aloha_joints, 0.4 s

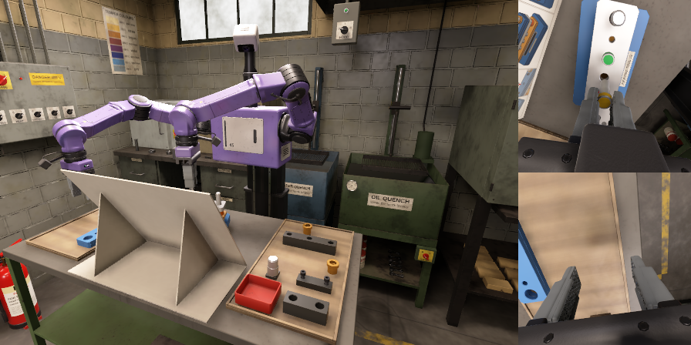R joints 114 40 49 64 90 93 -18, 618 -358 101, -1 0 -100, 8 -100 0, 63. L joints 130 11 55 89 -24 -84 15, 492 16 162, 0 0 -100, -92 -38 0, 18. Torso joints 780. Base. Camera 1122 577 453, -85 -43 -30, -45 89 -1
[2.264, 0.194, 0.966, 1.559, -0.420, -1.469, 0.267, 0.19, 1.992, 0.695, 0.861, 1.117, 1.570, 1.626, -0.312, 0.67, 0.780, 0.000, 0.000, 0.000]

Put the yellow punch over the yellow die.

[2.248, 0.192, 0.956, 1.564, -0.442, -1.443, 0.261, 0.00, 1.992, 0.694, 0.861, 1.117, 1.570, 1.627, -0.312, 0.67, 0.780, 0.000, 0.000, 0.000]
